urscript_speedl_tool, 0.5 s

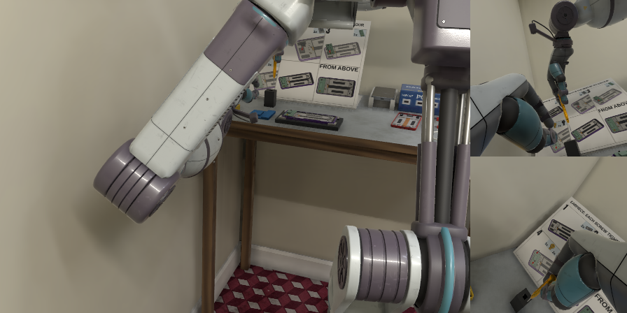R 140 267 1547, -3 100 9, -14 -9 99, 0, tips 21 47 153, 24 69 155, 9 56 79. L 68 346 1433, 44 36 82, 4 91 -42, 0, tips 22 -45 154, 25 -71 155, 9 -55 93. Base. Camera 1254, 1 37 93, 100 -3 0

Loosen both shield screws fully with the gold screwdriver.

speedl(in_tool([0.007, 0.030, 0.016, 0.03, 0.07, -0.68]), a=5) # right
rq_move(255) # right
set_thumb([0.000, 0.000, 0.000]) # right
set_index([0.000, 0.000, 0.000]) # right
set_middle([0.000, 0.000, 0.000]) # right
speedl(in_tool([0.000, 0.000, 0.000, 0.00, 0.00, 0.00]), a=5) # left
rq_move(254) # left
set_thumb([0.000, 0.000, 0.000]) # left
set_index([0.000, 0.000, 0.000]) # left
set_middle([0.000, 0.000, 0.000]) # left
set_base([0.000, 0.000, 0.000])
